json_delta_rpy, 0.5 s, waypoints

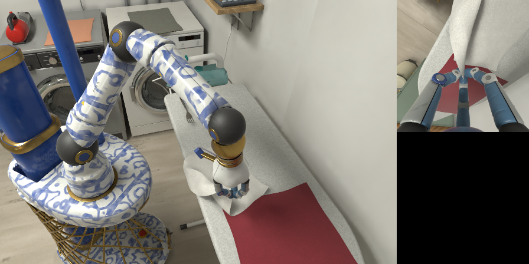R 507 94 969, 10 11 -99, 59 79 15, 0, tips 0 -6 148, 6 7 147, -4 4 149. Camera 620 -313 1578, -34 64 -69, 88 48 0

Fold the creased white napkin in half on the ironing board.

{"arm": {"position": {"x": 39.0, "y": 59.8, "z": -16.6}, "rotation": {"roll": -10.0, "pitch": 7.6, "yaw": 4.4}, "grip": 0.23, "thumb": {"thumb_x": 0.0, "thumb_y": 26.2, "thumb_z": -16.6}, "index": {"index_x": -26.1, "index_y": -18.7, "index_z": -22.3}, "middle": {"middle_x": 30.1, "middle_y": -18.8, "middle_z": -26.6}}}
